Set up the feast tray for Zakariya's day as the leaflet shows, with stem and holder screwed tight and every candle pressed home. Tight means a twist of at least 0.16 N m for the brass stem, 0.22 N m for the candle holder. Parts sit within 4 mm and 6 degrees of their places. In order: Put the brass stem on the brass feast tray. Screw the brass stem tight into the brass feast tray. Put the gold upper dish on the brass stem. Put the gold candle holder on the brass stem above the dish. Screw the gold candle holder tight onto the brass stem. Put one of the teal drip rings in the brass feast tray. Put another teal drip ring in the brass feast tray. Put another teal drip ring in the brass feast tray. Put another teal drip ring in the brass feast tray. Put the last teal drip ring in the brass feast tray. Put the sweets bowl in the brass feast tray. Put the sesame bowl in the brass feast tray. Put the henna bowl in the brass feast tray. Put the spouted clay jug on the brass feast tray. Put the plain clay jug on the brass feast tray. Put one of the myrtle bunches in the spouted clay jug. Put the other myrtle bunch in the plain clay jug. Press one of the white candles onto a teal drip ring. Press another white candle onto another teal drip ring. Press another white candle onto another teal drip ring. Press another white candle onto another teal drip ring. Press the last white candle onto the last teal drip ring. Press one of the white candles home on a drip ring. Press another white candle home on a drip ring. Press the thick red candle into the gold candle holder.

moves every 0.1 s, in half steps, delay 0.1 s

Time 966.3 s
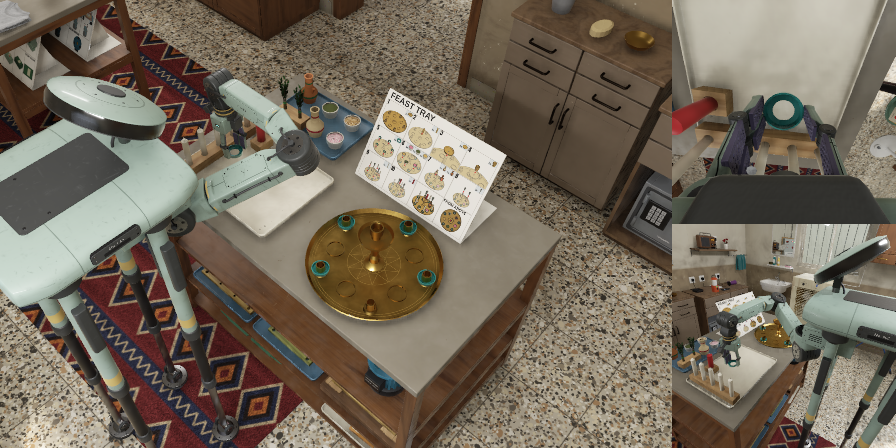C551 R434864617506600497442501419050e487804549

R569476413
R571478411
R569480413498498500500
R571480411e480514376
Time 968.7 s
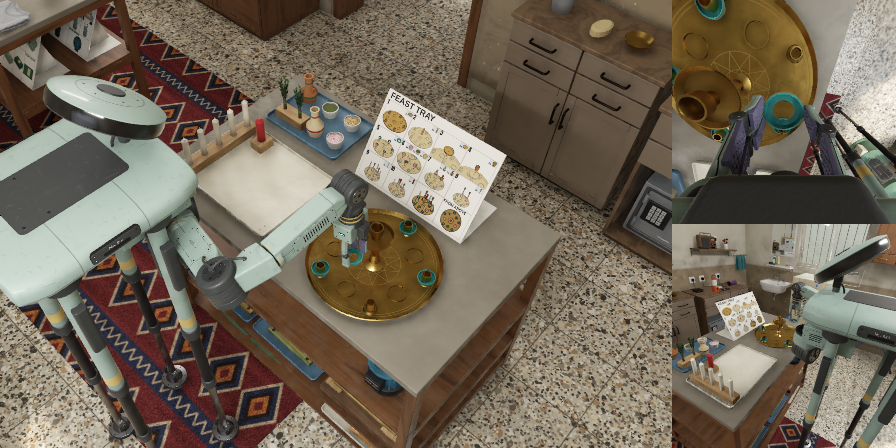C551 R523850504506600497446500416050e448811456

R547578446
R533590465
R517584485
R506572496
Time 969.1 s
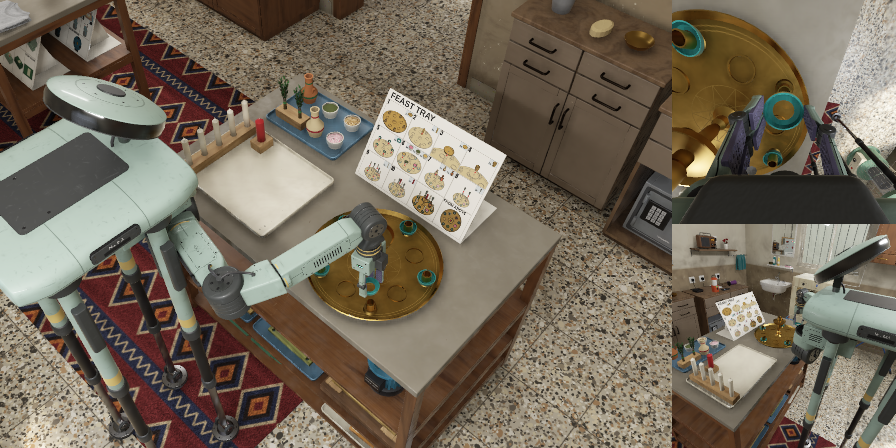C551 R533865491506600497445500416050e449820455

R502552502
R500532502500498500500
R500514502
R500506502
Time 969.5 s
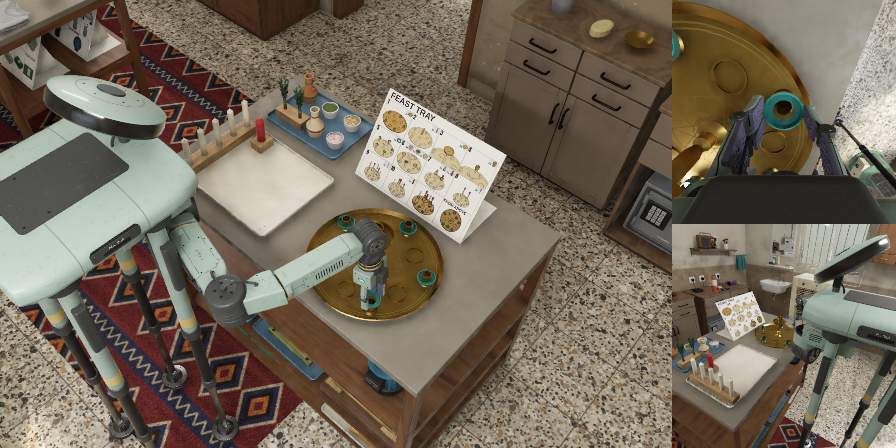C551 R534877490506600496446500416050e449825454

hold
hold
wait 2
R500502500
R500506500
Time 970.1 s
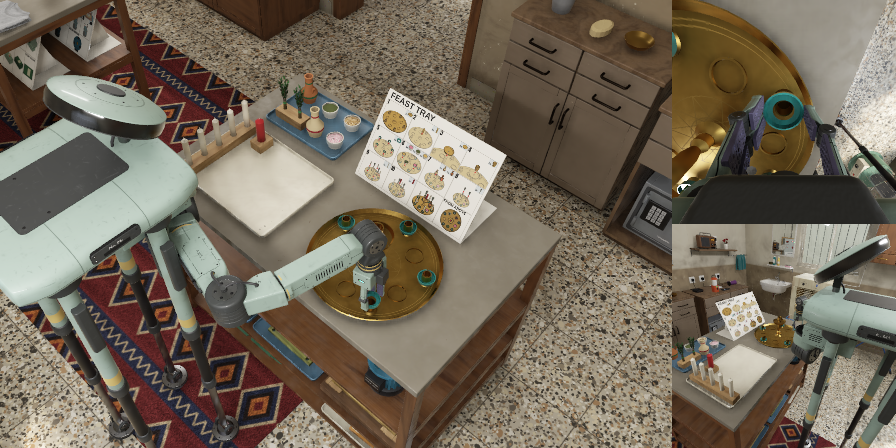C551 R534878490506600496446500416050e449826454

R500510500
R500512500
R498512500
R498512500
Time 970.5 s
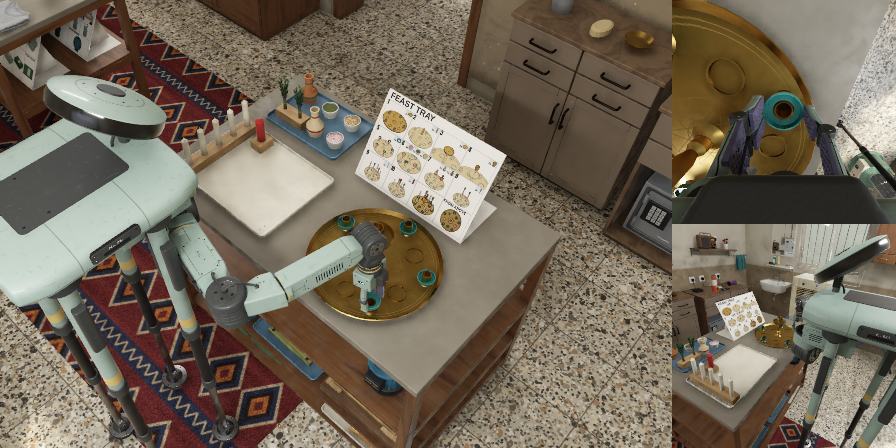C551 R534880490506600496446500416050e449827454

R500510500
R500510500
R500512500
R500512500
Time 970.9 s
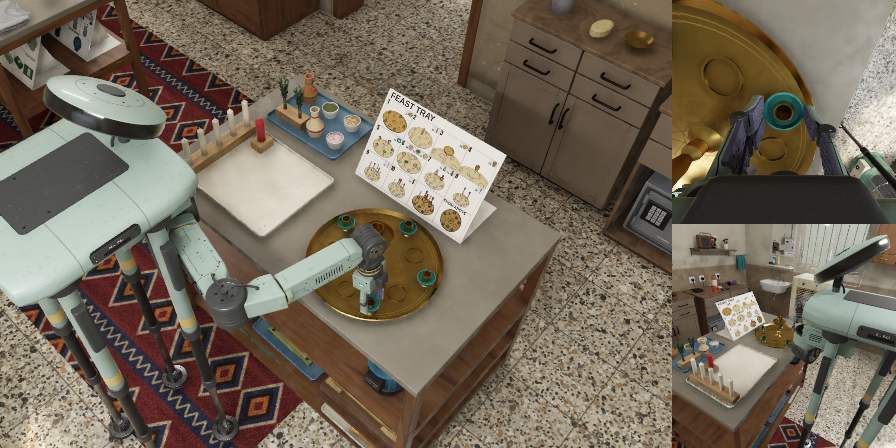C551 R534882491506600496446500416050e449828454

R500512500
R500512500
R500512500
R500508500
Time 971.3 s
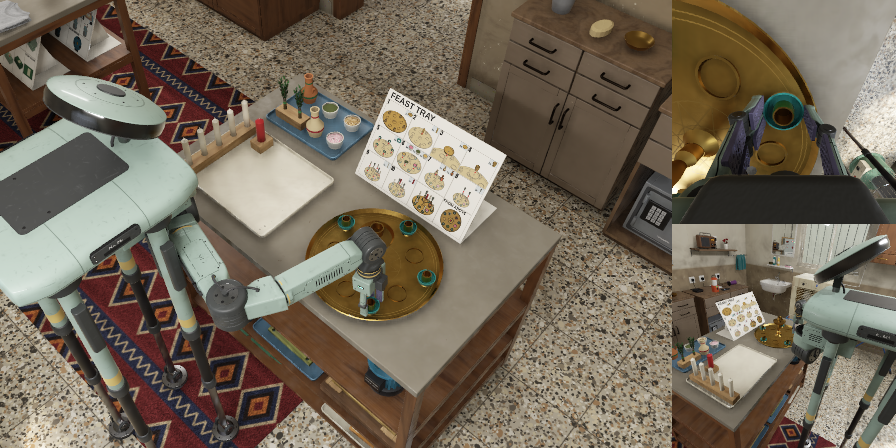C551 R534885490506600496446500416050e449829453

R500500500
hold
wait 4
R500500500500500500517
hold
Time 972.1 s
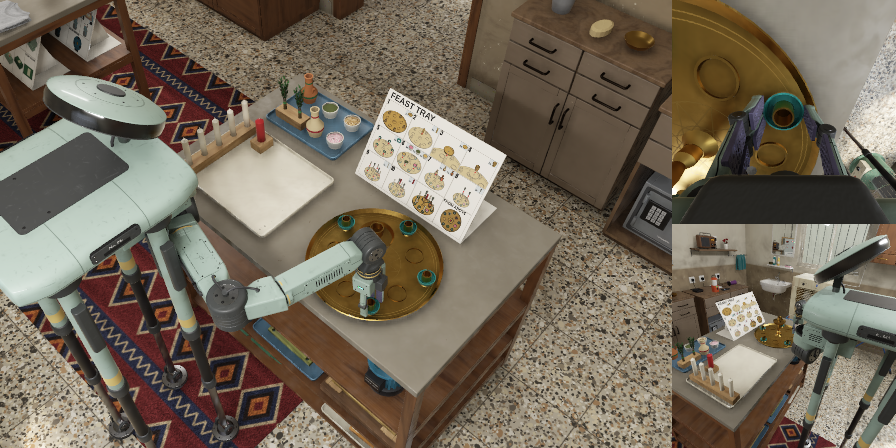C551 R534885490506600496446500416050e449829453

hold
hold
hold
R500488500
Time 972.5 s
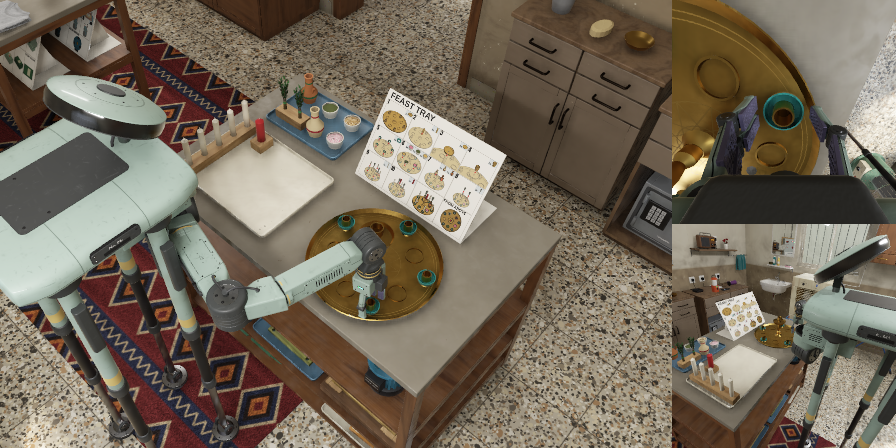C551 R534885490506600496446500416067e449829453

R500468500
R498438502
R496410506
R489400517
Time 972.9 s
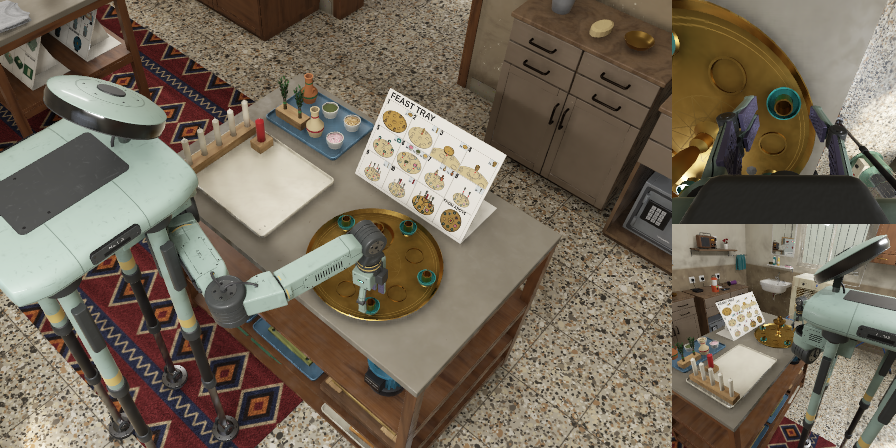C551 R534875491506600496446500416067e449826454

R479400530500498500500
R468408548
R459424561500496502500
R454442575500494502500
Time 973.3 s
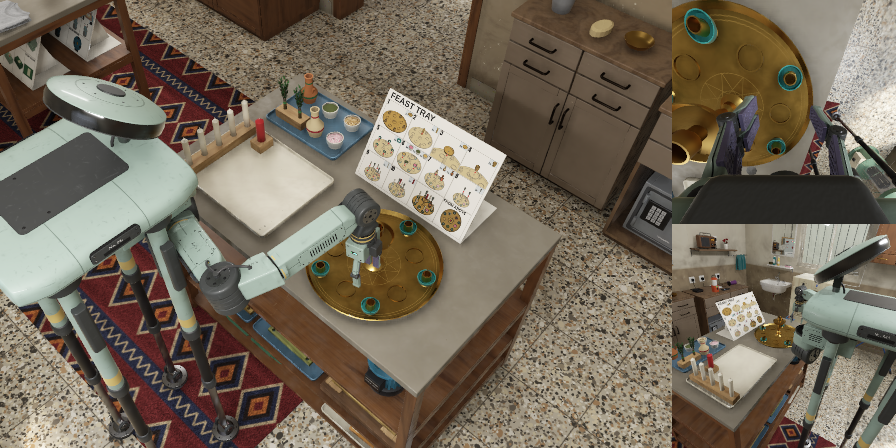C551 R528855499507600496447500415067e448815456

R451456584500494502500
R450468592500492502500
R452480596502492502500
R453490605502492502500
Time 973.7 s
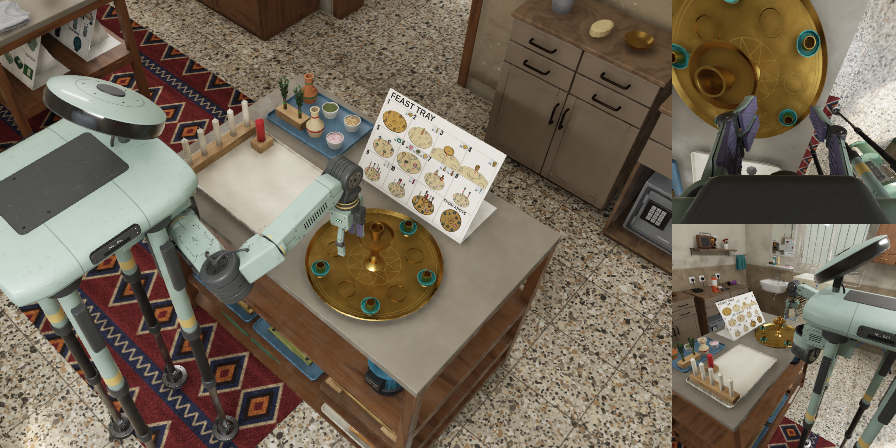C551 R518846517506600496452500412067e450808459

R460496601502494502500
R464500603502494502500
R468504604502492504500
R469510608502492504500
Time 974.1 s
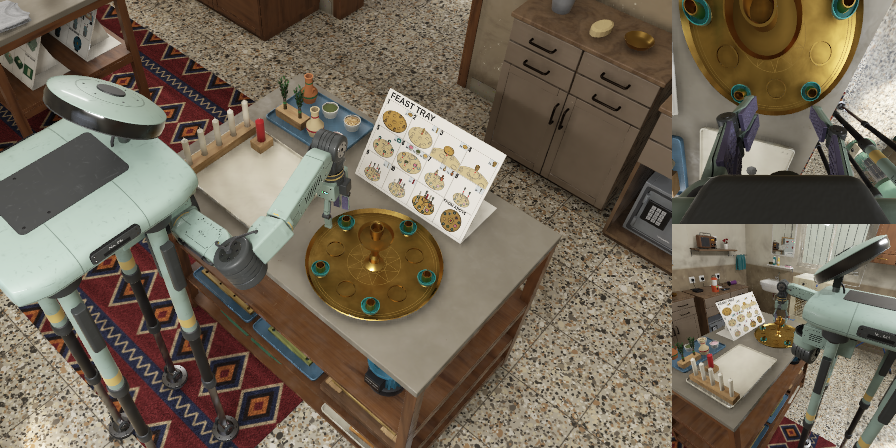C551 R509845539506600497456500410067e457804465

R473512606502494502500
R475514608504492502500
R479514607504492502500e549488568
R483516609502492502500
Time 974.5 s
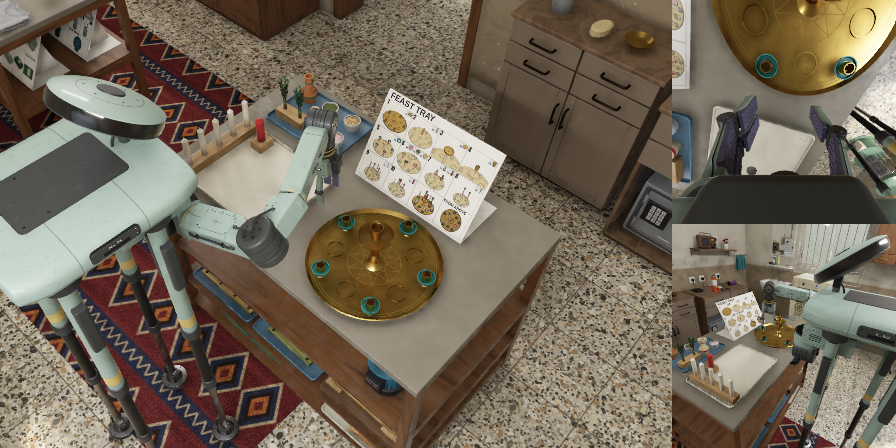C551 R503848562504600498462500408067e469801478

R487516607502494502500
R491518610502494502500
R493520608502492502500
R497520606502492500500
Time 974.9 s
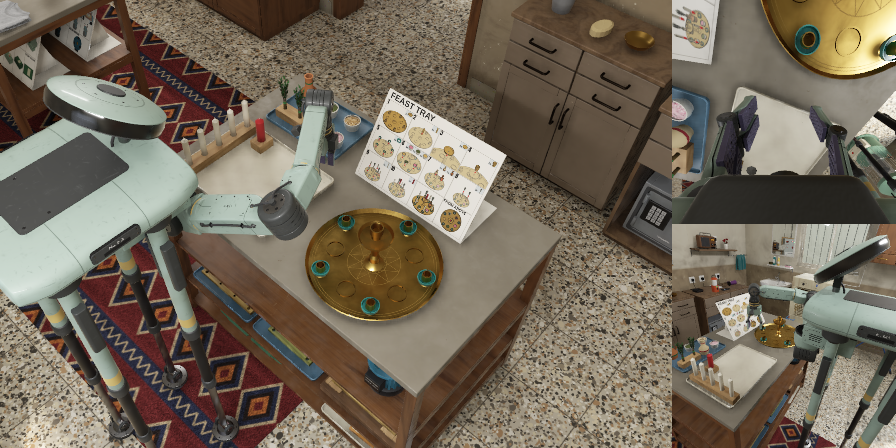C551 R501851586502600498466499406067e480799497

R501520610502492500500
R505522609502492502500
R509524609504492502500
R511526607502494500500
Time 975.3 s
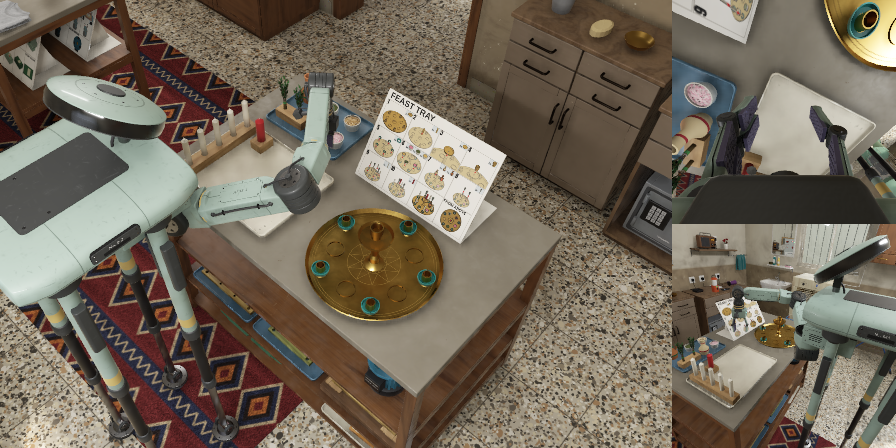C551 R501856609500600499472499404067e487801518

R516526606502494498500
R520528606502494498500
R524530602502494498500
R528534597502494498500
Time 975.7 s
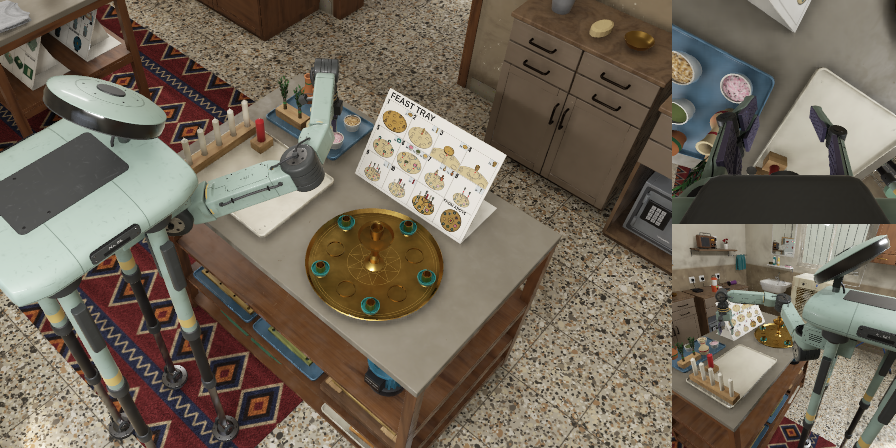C551 R504861632499600499476499403067e490806541

R529542591502494498500
R526548570
R520552546
R514546523
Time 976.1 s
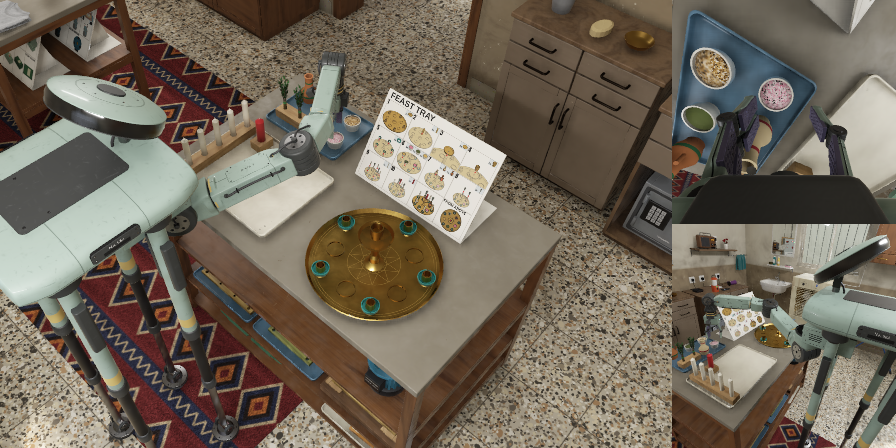C551 R510870650499600499479499402067e487814562

R507534507
R502520500
R502508498
hold
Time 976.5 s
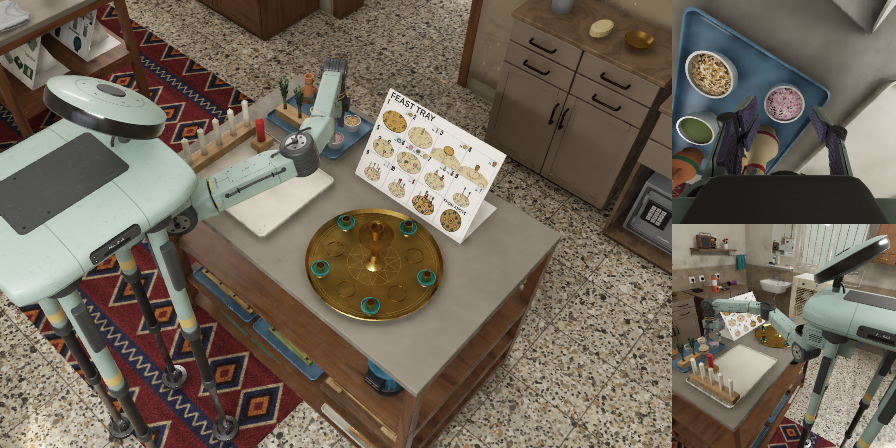C551 R511877652500600500479500402067e487818565

hold
hold
R500518498
R500534498
R500536498
